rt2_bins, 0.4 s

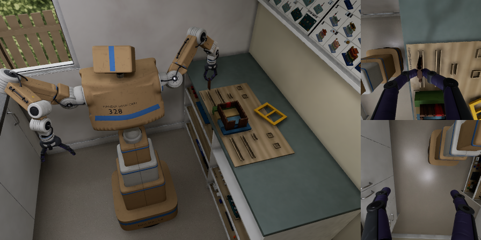R 254 -381 269, 0 0 -100, 0 100 0, 126, tips 0 -74 146, 0 74 147. L -260 621 157, -1 0 -100, 2 100 0, 6, tips 0 9 145, 0 -13 146. Base. Camera 1207 -3 1390, -66 18 -72, 27 96 -1

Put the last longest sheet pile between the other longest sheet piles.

0 128 127 128 128 128 128 0 128 128 128 128 128 128 161 133 164 129 127 162 255 128 128 128 128 128 128 128 128 128
